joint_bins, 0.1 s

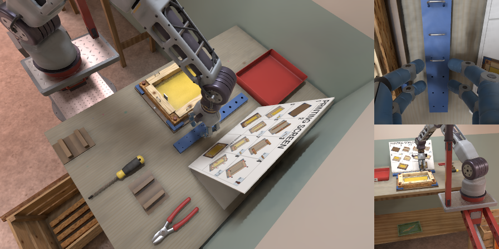R joints -24 46 82 0 53 24, 887 268 873, -1 0 -100, 100 0 -1, 33, tips 18 -25 147, 18 24 147, -18 24 147, -18 -24 146. Torso joints 380. Base. Camera 1036 -15 1505, -27 35 -90, 65 75 10

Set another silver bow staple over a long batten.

128 129 130 128 124 128 67 128 128 128 128 128 128 128 128 128 128 128 128 128 128 128 128
